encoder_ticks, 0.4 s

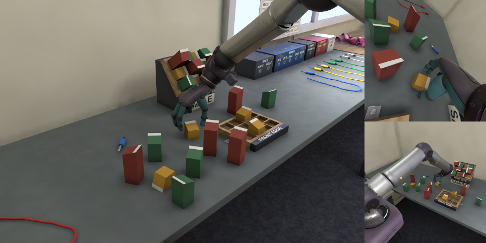R joints 9 74 0 53 -133 -53 76, 703 19 47, 0 0 -100, 40 92 0, 59, tips 15 9 124, 23 84 125, 7 84 125, -10 40 66, -21 40 59. Torso joints 755. Base. Camera 96 614 502, 65 -60 -46, -67 -74 0
2145,2892,2047,2648,536,1445,2910,59,15,9,124,23,84,125,7,84,125,-10,40,66,-21,40,59,755,0,0,2048

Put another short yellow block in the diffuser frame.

2145,2908,2047,2640,541,1451,2901,59,15,10,124,23,85,125,7,85,125,-10,40,66,-21,40,59,755,0,0,2048
